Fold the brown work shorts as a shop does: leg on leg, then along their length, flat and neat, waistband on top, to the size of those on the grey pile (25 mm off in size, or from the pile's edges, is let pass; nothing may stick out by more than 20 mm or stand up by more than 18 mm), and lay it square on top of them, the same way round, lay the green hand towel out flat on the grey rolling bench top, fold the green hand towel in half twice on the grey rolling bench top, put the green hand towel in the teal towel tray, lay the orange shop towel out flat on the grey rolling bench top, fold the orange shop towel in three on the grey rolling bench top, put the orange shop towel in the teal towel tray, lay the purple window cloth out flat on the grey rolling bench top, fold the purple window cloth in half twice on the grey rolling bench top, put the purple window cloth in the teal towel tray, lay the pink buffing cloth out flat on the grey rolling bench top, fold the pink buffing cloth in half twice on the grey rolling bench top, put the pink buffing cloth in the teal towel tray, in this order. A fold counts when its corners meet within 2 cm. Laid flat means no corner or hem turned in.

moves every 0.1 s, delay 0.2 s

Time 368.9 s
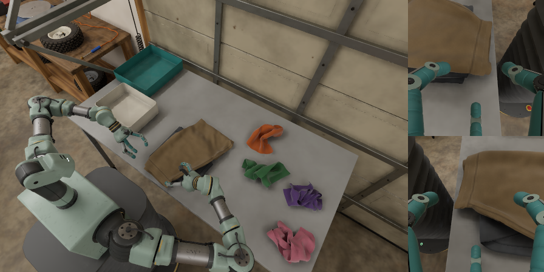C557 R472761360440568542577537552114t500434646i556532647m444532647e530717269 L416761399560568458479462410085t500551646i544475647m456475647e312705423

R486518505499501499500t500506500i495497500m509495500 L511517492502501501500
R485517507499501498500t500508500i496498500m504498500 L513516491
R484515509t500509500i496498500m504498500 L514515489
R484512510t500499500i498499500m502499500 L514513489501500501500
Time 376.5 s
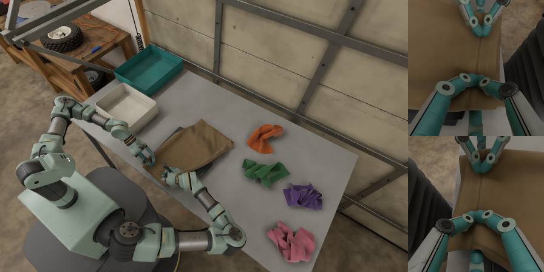C557 R452773369441569542578536551002t500494648i506502648m488509648e527730286 L431773388559569458478464410002t500506648i507500647m489492650e331712429

R506499495m512491493 L493499503
R505499495 L493499503
R505499495
hold
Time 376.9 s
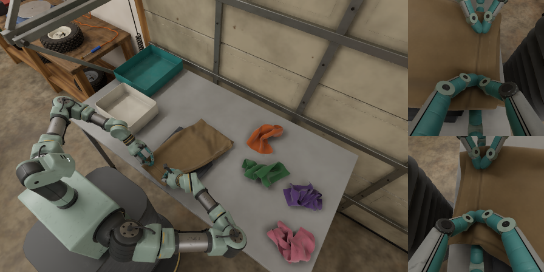C557 R453773368441569542578536551002t500494648i506501648m488509648e527730285 L430773388559569458477464410002t500506648i507501647m490492650e330712429

L495499502
R503499497
hold
hold
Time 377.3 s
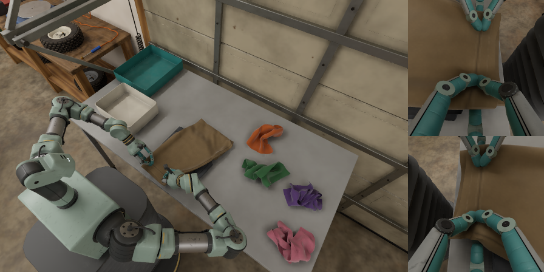C557 R454773368441569542578536551002t500494648i506502648m489509648e527729284 L430773388559569458478464409002t500506648i507500647m490492650e329712429

hold
R502497497499501501500t500514493i485494491m513489492 L497497501499498501500t500487493i485505491m518513488
R501494497498502502500t500514492i485493490m514489491 L496495500498497501500i484505491m519513488
R501491496497504504500 L495491498496495501500
R500488496496505505500 L494489497494494502500
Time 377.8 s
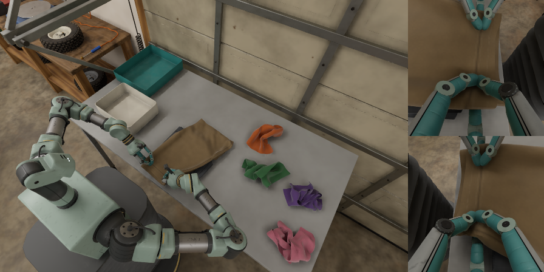C557 R454773368440568542578537550002t500495648i506502648m489509648e527729284 L429773388559569458479463410001t500506648i507501647m490492650e329711429

R499487495495506507500 L494487496492492502500
R498487494495505509500 L493486495490491501500
R497487493495505510500 L492486493489490500500
R497487491496505510500 L491486492489490500500
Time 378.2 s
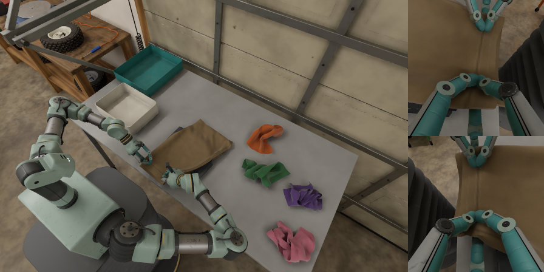C557 R453769367438566542578546543001t500495648i506502648m489510648e527729282 L428769387562565457487454412001t500506648i507501647m490492650e326711428

R496487491496505509500 L491488491490491501500
R496489491497504508500 L491489492491492501500
R496492492497503506500 L492492493493494500500
R497494494498503505500 L493494495495495500500
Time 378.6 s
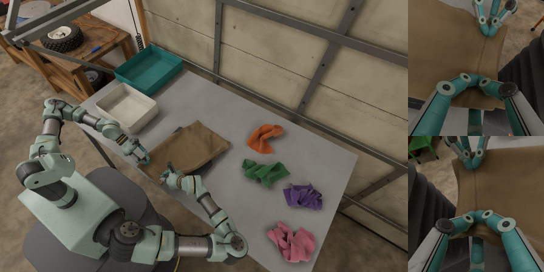C557 R451764364433560543574557536001t500495648i506502648m490510648e527729278 L426764384567560456497443418001t500506648i507501647m490491650e320712426

R499496496
hold
hold
hold
